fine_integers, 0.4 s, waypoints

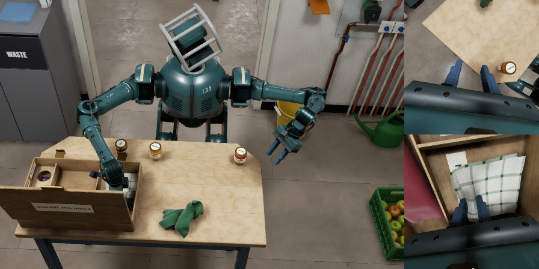R 528 -274 40, -17 -1 -98, -98 -6 17, 21. L 437 327 190, 27 -46 -85, -87 -50 0, 40. Base. Camera 1552 27 1586, -66 1 -75, -2 100 3
52762,-27443,3980,21937,-20594,-1793,2125,43690,32743,19043,24062,-13883,6937,3994,0,0,0

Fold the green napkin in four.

53364,-27541,3948,21939,-20602,-1776,2939,43693,32747,19040,24060,-13882,6937,3994,1,-15,0
